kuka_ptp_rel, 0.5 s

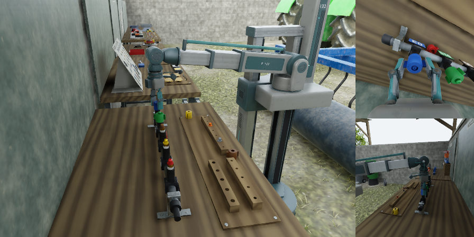R joints 82 97 128 128 0 -97 -17, 146 -704 142, 0 0 -100, 91 41 0, 49. Torso joints 651. Camera 1237 -783 568, -90 15 -41, 16 99 -1

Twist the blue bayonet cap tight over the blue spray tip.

PTP_REL {A1 -0.02, A2 -0.30, A3 -0.2, A4 -0.2, A5 -0.12, A6 0.31, A7 9.75}
GRIP(39.0)
